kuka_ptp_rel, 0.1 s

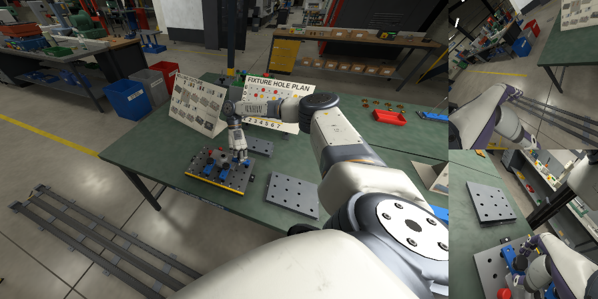R joints 84 44 -104 70 116 -100 -141, 503 -321 955, 0 0 -100, -96 26 0, 44, tips 15 17 124, 23 76 125, 6 76 125, -10 40 66, -21 39 59. L joints -7 75 45 119 80 -95 18, 412 464 1216, 0 0 -100, -100 0 0, 96, tips 15 12 123, 21 -106 124, 4 -106 125, -13 -107 122, -28 -104 102. Torso joints 782. Base. Head -28 47. Camera 121 -37 1493, 61 -32 -73, -47 -88 0

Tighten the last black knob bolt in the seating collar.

R: GRIP(33.1)
R: SET_thumb({thumb_x 0.0, thumb_y 7.0, thumb_z 0.0})
R: SET_index({index_x 0.0, index_y -6.0, index_z 0.0})
R: SET_middle({middle_x 0.0, middle_y -6.0, middle_z 0.0})
